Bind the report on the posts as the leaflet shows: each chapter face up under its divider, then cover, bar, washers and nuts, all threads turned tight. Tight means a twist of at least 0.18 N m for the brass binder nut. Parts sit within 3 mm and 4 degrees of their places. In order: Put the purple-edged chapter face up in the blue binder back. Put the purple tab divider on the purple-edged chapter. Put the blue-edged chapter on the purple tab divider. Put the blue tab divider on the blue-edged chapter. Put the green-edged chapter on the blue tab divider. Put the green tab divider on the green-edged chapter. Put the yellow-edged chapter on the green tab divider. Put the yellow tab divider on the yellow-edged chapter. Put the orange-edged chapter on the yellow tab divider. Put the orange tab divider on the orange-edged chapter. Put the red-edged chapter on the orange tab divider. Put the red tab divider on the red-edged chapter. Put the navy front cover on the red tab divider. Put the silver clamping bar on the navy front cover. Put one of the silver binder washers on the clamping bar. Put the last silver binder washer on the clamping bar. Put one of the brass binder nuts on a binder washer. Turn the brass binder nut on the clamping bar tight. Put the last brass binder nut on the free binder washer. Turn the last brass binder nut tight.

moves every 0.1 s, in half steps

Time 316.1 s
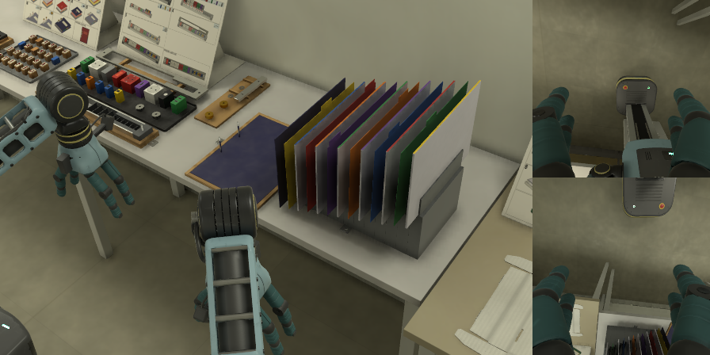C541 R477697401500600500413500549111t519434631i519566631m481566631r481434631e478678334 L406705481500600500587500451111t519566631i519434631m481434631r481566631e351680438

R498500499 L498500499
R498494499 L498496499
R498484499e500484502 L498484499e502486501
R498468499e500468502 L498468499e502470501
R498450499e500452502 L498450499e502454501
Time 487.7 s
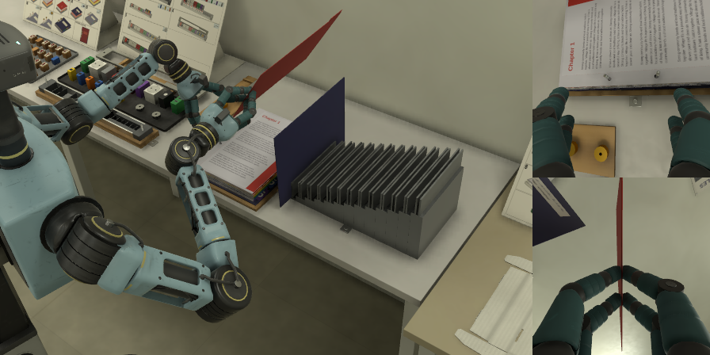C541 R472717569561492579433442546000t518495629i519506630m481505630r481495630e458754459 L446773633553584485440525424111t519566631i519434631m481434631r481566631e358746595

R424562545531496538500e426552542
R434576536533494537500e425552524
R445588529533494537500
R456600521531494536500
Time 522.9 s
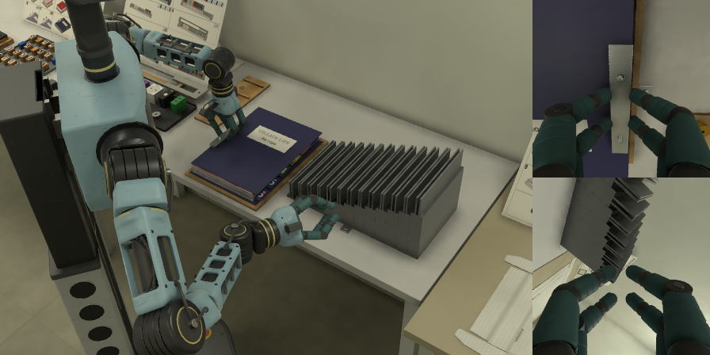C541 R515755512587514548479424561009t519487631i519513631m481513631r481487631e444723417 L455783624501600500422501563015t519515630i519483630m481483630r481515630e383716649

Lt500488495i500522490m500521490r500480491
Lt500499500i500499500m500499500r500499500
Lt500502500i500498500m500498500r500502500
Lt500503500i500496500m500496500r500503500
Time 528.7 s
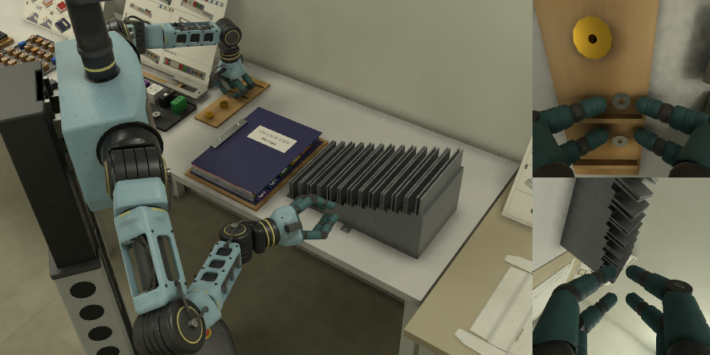C541 R515755512587514548478424561009t519487631i519513631m481513631r481487631e444723417 L456797686500600500422500562026t519521609i519479609m481479609r481521609e393720648

Lt500495500i500505500m500505500r500495500
hold
Lt500495500i500505500
Lt500495500i500505500m500505500r500495500
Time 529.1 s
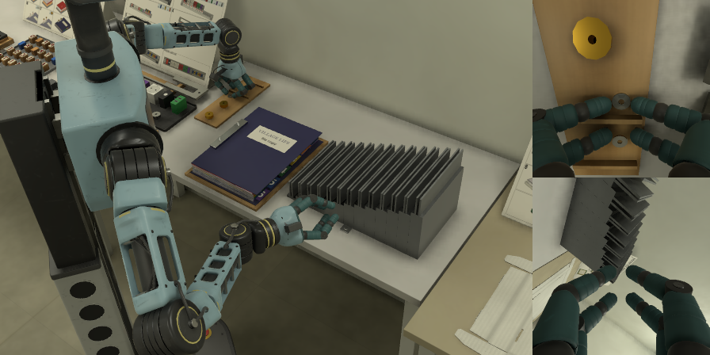C541 R515755512587514548478424561009t519487631i519513631m481513631r481487631e444723417 L456797686500600500422500562016t519516609i519484609m481484608r481517608e393720648

Lt500495500i500505500
Lm500504501r500496501
Lt500495501i500504501m500504501r500496501
Lt500495501i500504501m500504501r500496501
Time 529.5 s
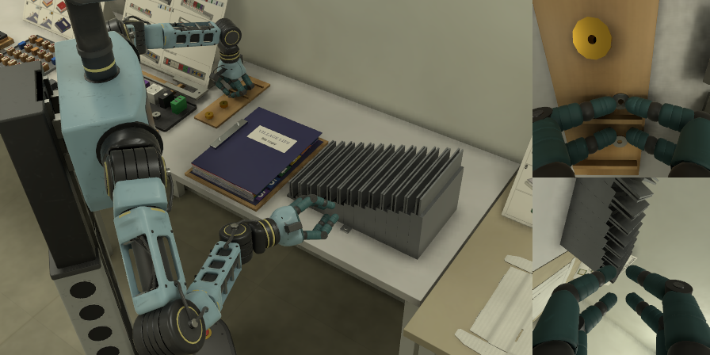C541 R515755512587514548478424561009t519487631i519513631m481513631r481487631e444723417 L456797686500600500422500562007t519511609i519487609m481488609r481512609e393720648

Lt500501500i500500501m500505500r500495500
L500502498t500501499i500500499m500505500r500495500
Lm500505500r500495500
Lt500499500i500501500m500501500r500499500
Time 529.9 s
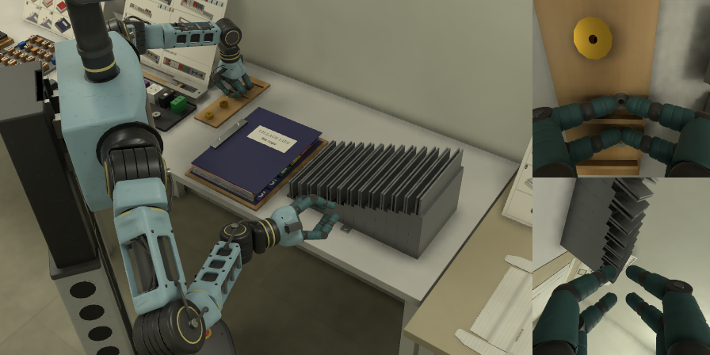C541 R515755512587514548479424561009t519487631i519513631m481513631r481487631e444723417 L456797686500600500422500562008t519512609i519488609m481493609r481507609e394720648

Lt500497499i500503498m500501498r500499498
Lt500496498i500505497m500502497r500498497
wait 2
L498492499m500502499r500498499
L498482499
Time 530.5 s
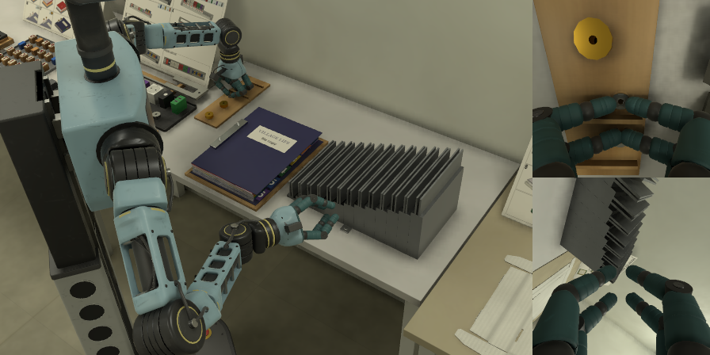C541 R515755512587514548479424561009t519487631i519513631m481513631r481487631e444723417 L456797686499600500422500562007t519511609i519487609m481494607r481507607e393720648

L499466496
L502454489
L506444466
L511440442
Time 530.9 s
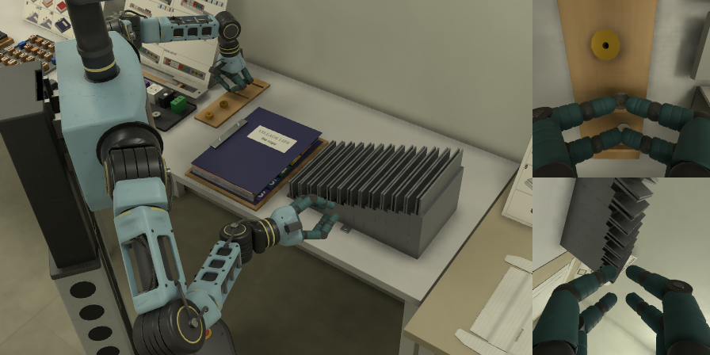C541 R515755512587514548478424561009t519487631i519513631m481513631r481487631e444723417 L457790683500600500422500562007t519511609i519487609m481494608r481507608e391716650

L516438418
L518440403
L518454395
L519470391
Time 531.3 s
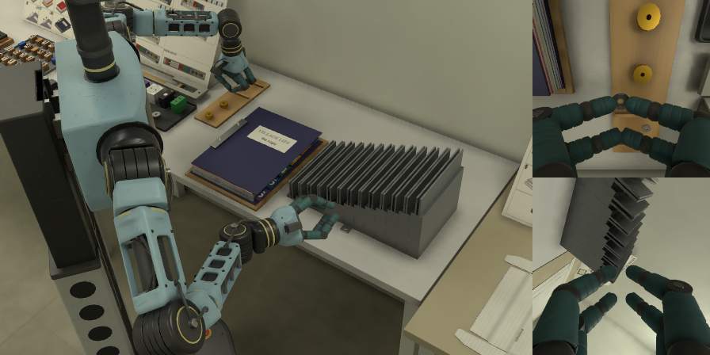C541 R515755512587514548478424561009t519487631i519513631m481513631r481487631e444723417 L460781668500600501422499562007t519511609i519487609m481494608r481507608e387711652

L519486391
L521496390
L521502390
L520504393
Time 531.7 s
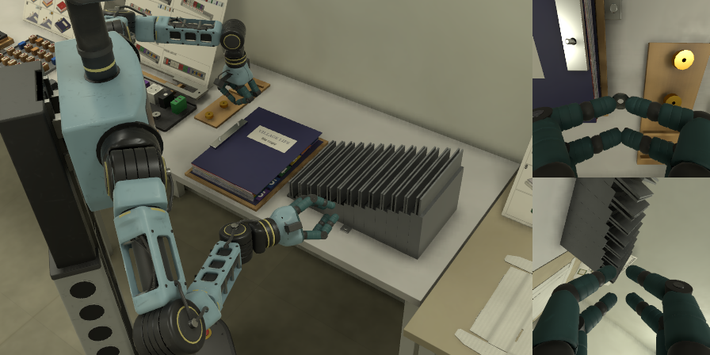C541 R515755512587514548479424561009t519487631i519513631m481513631r481487631e444723417 L463781651499600500422499562007t519511609i519487609m481494608r481507608e387713651

L520504401
L517502414
L511500442
hold
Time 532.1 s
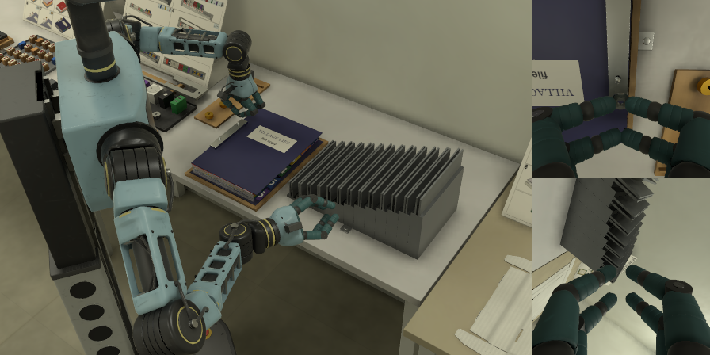C541 R515755512587514548479424561009t519487631i519513631m481513631r481487631e444723417 L466781638500600500422499562007t519511609i519487609m481494608r481507608e390719648

hold
hold
hold
L491502490
L486506483
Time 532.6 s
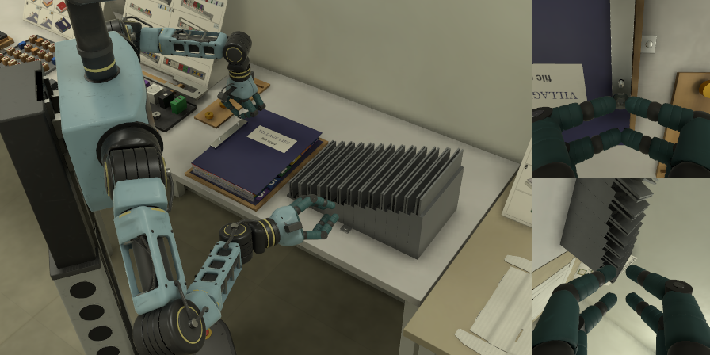C541 R515755512587514548479424561009t519487631i519513631m481513631r481487631e444723417 L466781637500600500422500562007t519511609i519487609m481494608r481507608e390719648

L486508483
L489508490
L495508495
L498508499
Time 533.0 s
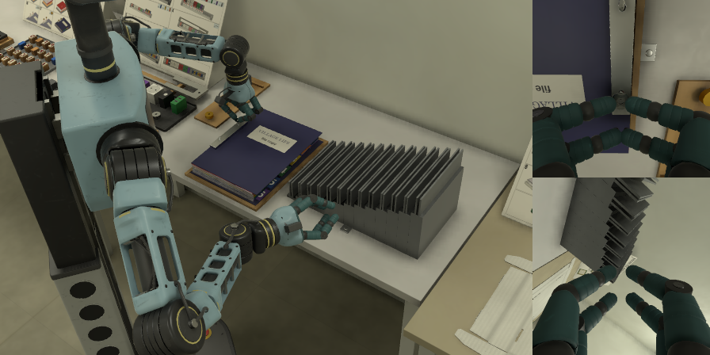C541 R515755512587514548478424561009t519487631i519513631m481513631r481487631e444723417 L464783635500600500422500562007t519511609i519487609m481494608r481507608e389719648

L500508498
L500510498
L498514499
L498518499
